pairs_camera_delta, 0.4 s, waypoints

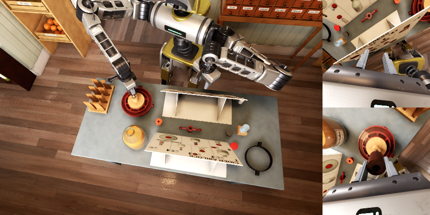R -164 -102 999, 7 38 92, -53 -77 36, 44. L 190 -113 835, 7 38 92, -61 -71 34, 40. Base. Camera 1922, -7 -38 -92

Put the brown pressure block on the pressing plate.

R: position x=+1 y=+3 z=+10 rotation rx=+0.1 ry=+0.1 rz=+0.0 grip=-10 | L: position x=+0 y=+0 z=+0 | base forward=+0 left=+0 turn_left=+0.0
